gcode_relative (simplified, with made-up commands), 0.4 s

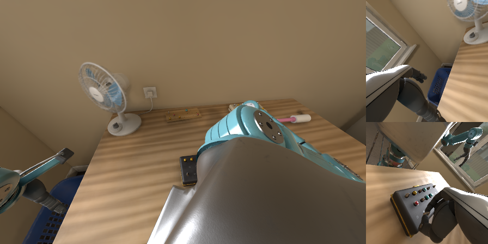R 78 -457 75, 4 4 -100, 61 79 6, 1, tips 18 34 106, 19 56 108, 7 44 63. L 471 -43 226, 0 0 -100, -100 0 0, 96, tips 15 12 123, 21 -106 124, 4 -106 125. Base. Head -68 42. Camera 123 -78 562, 28 -69 -67, -93 -38 0

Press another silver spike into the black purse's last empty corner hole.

T1 G91 G1 X-1.4 Y2.3 Z-1.5 A0.0 B0.0 C1.1 S0.0
